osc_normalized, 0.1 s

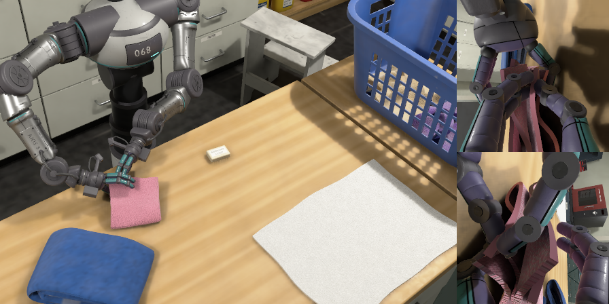R 414 -241 37, 58 75 -31, 33 13 94, 41, tips 0 -26 96, 8 25 97, -8 26 97. L 377 -242 37, 52 -81 -26, -26 14 -95, 0, tips 0 6 97, 8 -5 98, -8 -4 98. Camera 1234 -649 1076, -53 46 -71, 61 79 5

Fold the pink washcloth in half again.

[0.004, -0.010, 0.004, 0.022, -0.036, -0.044, 0.04, 0.000, 0.000, 0.000, 0.000, 0.000, 0.000, 0.000, 0.000, 0.000, 0.003, -0.004, 0.003, -0.006, -0.004, -0.006, 1.00, 0.000, 0.000, 0.000, 0.000, 0.000, 0.000, 0.000, 0.000, 0.000]
